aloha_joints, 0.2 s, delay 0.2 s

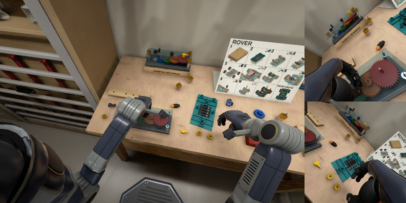R joints -24 3 38 125 16 -94 -24, 399 -219 144, 0 0 -100, 97 26 0, 36, tips 15 21 124, 24 72 126, 6 72 125, -10 40 66, -21 39 59. L joints 54 6 -76 112 -9 -80 23, 437 116 87, 0 1 -100, -100 0 0, 12, tips 15 -34 124, 23 -62 125, 5 -59 124, -10 -42 56, -22 -41 51. Torso joints 655. Base. Head 12 55. Camera 102 15 685, 56 12 -82, 21 -98 0
[0.943, 0.104, -1.330, 1.959, -0.151, -1.388, 0.394, 0.13, 0.015, -0.034, 0.124, 0.023, -0.062, 0.125, 0.005, -0.059, 0.124, -0.010, -0.042, 0.056, -0.022, -0.041, 0.051, -0.414, 0.048, 0.671, 2.182, 0.275, -1.643, -0.426, 0.38, 0.015, 0.021, 0.124, 0.024, 0.072, 0.126, 0.006, 0.072, 0.125, -0.010, 0.040, 0.066, -0.021, 0.039, 0.059, 0.655, 0.000, 0.000, 0.000, 0.209, 0.961]

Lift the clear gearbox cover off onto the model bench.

[0.930, 0.119, -1.326, 1.966, -0.144, -1.401, 0.407, 0.00, 0.018, -0.058, 0.114, 0.022, -0.048, 0.119, 0.006, -0.050, 0.119, -0.011, -0.043, 0.056, -0.022, -0.042, 0.051, -0.414, 0.047, 0.671, 2.183, 0.276, -1.643, -0.426, 0.37, 0.015, 0.021, 0.124, 0.024, 0.072, 0.125, 0.006, 0.072, 0.125, -0.010, 0.040, 0.066, -0.021, 0.039, 0.059, 0.655, 0.000, 0.000, 0.000, 0.208, 0.959]
